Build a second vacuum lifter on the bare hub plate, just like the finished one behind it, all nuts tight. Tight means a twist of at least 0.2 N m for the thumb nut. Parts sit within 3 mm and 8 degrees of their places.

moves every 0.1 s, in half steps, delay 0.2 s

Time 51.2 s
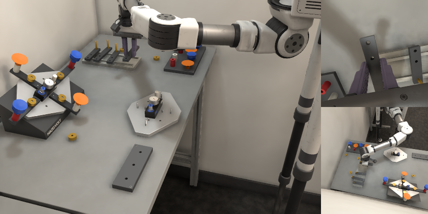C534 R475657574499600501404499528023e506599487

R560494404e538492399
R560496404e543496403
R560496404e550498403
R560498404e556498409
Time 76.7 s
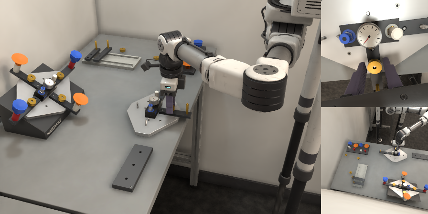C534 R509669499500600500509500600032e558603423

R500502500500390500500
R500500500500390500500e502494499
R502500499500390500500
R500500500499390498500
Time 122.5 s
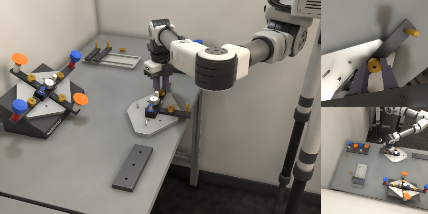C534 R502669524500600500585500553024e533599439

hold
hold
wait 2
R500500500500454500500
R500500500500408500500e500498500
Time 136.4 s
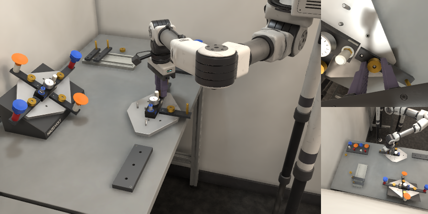C534 R502669524500600500462500593024e533598439

R500500500500610500500e500502500
R500500500500610500500
R500500500500610500500e500502500
R498500501500604500510
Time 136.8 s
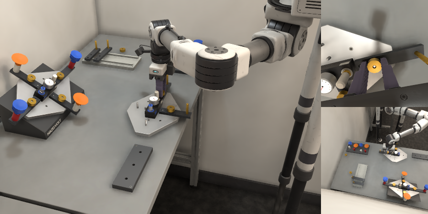C534 R502669524500600500542500591024e533599439

R500500500500566500507
hold
R500500500
hold
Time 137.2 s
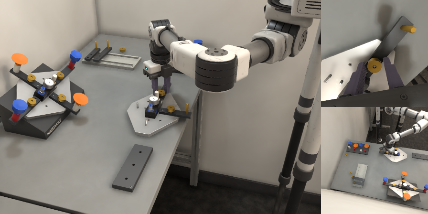C534 R502669524500600500586500551034e533600439

hold
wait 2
R500500500500458500500e500496500
R500500500500416500500
R500500500500400500500e499492503
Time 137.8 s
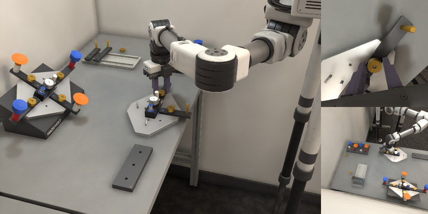C534 R502669524500600500586500552031e533600439

R500500500500398500500
R500500500500398500500e499494503
R500500500500398500500
R500500500500398500500e499492503
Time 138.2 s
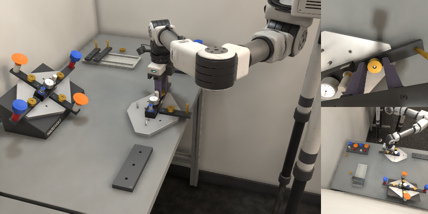C534 R502669524500600500534500594031e533599439

R500500500500398500500
R500500500500398500500e499492503
R500500500500398500500
R500500500500400500500e499492503
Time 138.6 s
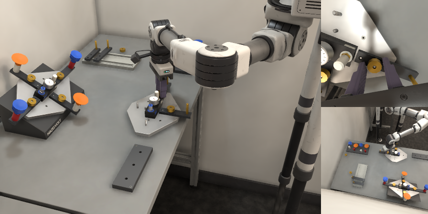C534 R502669524500600500451500587031e533598439

R500500500500400500500
R500500500500398500500
R500500500500398500500e499492503
R500500500500398500500
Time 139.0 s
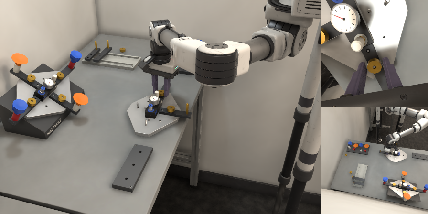C534 R502669524499600500408500539031e533597439

R500498500499398498500e498490504
R500500500500398500500
R500500500500398500500e499494503
R500500500500398500500
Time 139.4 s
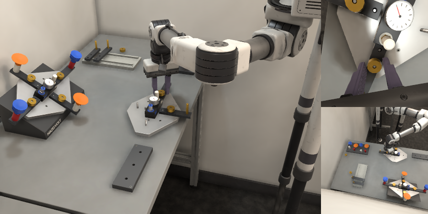C534 R502669524500600500410500455031e533595440

R500500500500398500500e502490499
R500500500500398500500
R500500500500406500500e502490499
R500500500500440500500
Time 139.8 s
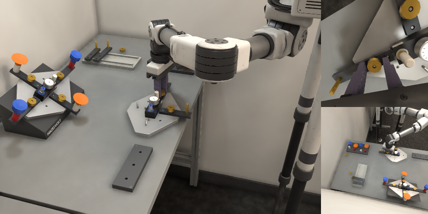C534 R502669524500600500457500410031e533594440

hold
hold
R500500500500500500468
hold
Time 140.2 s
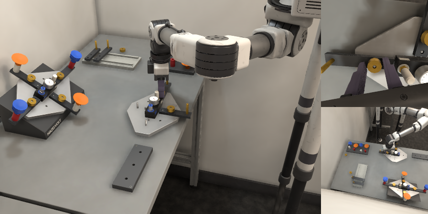C534 R502669524500600500502500400031e533593440

hold
hold
hold
hold
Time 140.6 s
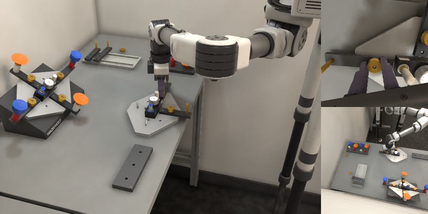C534 R502669524500600500502500400024e533593440

R500500500500544500500
R500502500502586499500e500506500
R500502500502600499500
R500502500500602500500
R500500500500602500500e501506497
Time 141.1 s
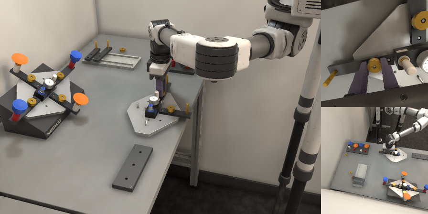C534 R502669524500600500454500411024e533594440

R500500500500602500500
R500500500500602500500e501506497
R500500500500602500500
R500500500500602500500e501506497
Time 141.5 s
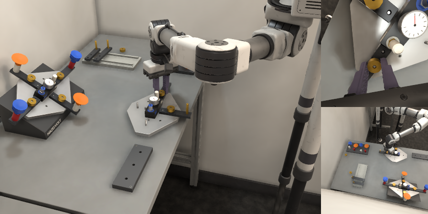C534 R502669524500600500405500468024e533596439

R500500500502602499500
R500500500502604499500e500506500
R500500500500604500500
R500500500500602500500e501500497
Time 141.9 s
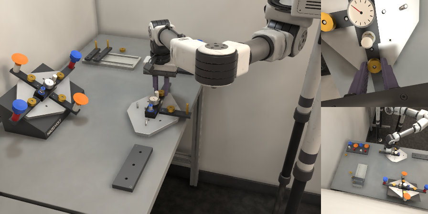C534 R502669524500600500406500534024e533597439

R500500500500600500500
R500500500500590500500
R500500500500580500500e501504497
R500500500501574502500
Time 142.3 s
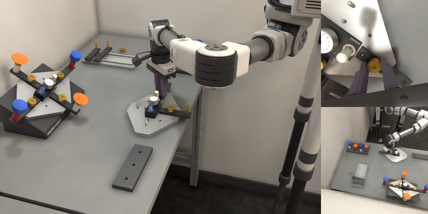C534 R502669524500600500459500591024e533599439

R500500500500572500500e500498500
R500500500500570500500
R500500500500564500500
R500500500500542500500
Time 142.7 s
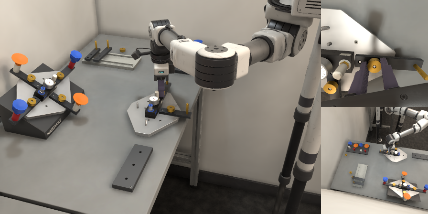C534 R502669524500600500506500600023e533599439

R500500500500520500500
hold
hold
R500500500500522500500e500496500
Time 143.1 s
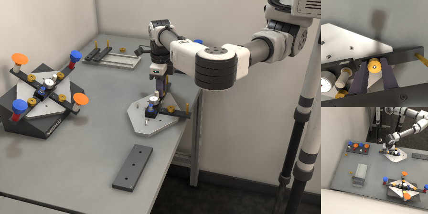C534 R502669524500600500529500596023e533600439

R500500500500542500500
R500500500500550500500
R500500500500546500500
R500500500500530500500
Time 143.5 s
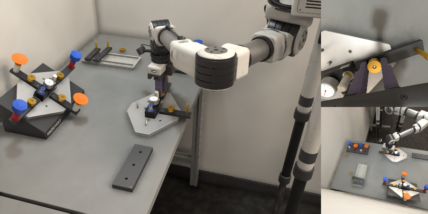C534 R502669524500600500550500587024e533600439

hold
hold
R500500500500500500511
hold
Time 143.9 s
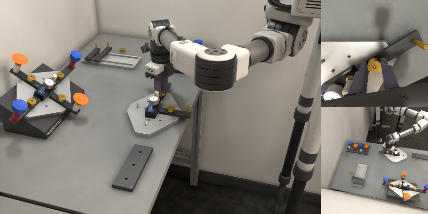C534 R502669524500600500561500579024e533600439

hold
hold
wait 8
R501478502e501484502
R502456508500500500496e499474505
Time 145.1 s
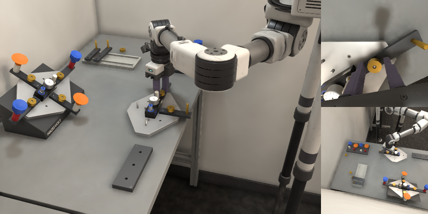C534 R502669524500600500561500579035e533600439

R508444533e483468522
R513446562e463468543
R517458588e445474565
R520474602e437480581
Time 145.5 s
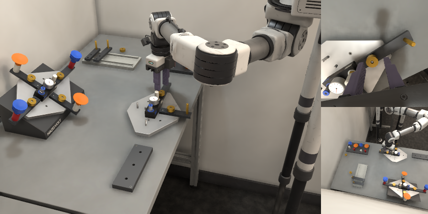C534 R503661527500600500561500579031e532595441

R524488609e435486591
R526496610e440492598
R524500611e445500600
R523504610e452500605
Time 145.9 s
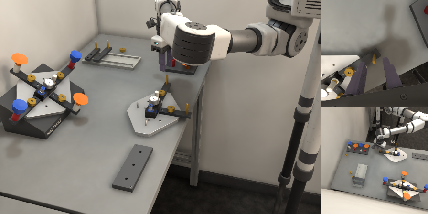C534 R508655551500600499561501579031e516590463

R522510605e461502599
R521516594e470506592
R517524571e481510569
R510528545
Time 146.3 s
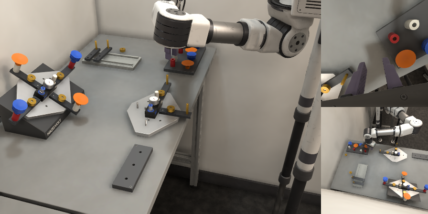C534 R514656574500600499561501579031e507591485

R503520521
hold
hold
hold
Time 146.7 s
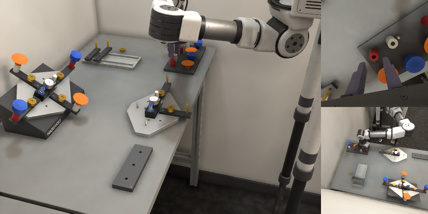C534 R516661582500600499561500579031e506593492

R495514503
R491528505
R493536504
R498536501
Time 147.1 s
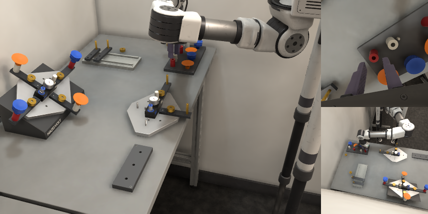C534 R515662582500600500561500579031e506594492

R500522500
R500506500
hold
R500500500500500500468
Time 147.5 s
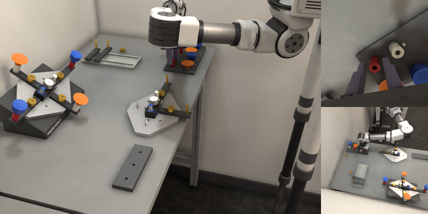C534 R514669583500600500561500579031e505598493

hold
hold
hold
hold
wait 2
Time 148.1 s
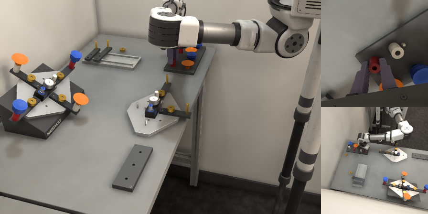C534 R514669583500600500561500579017e505598493

hold
R499480498e502484496
R500460496e505472492
R498444478
R497440455
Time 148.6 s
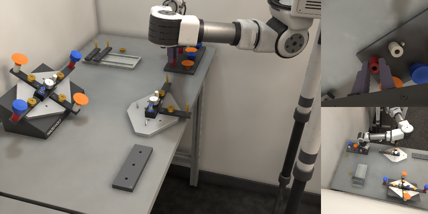C534 R514666583500600500561500579017e505596493

R493448430
R491462410e531478410
R491476401e537488402
R491484398e543496400
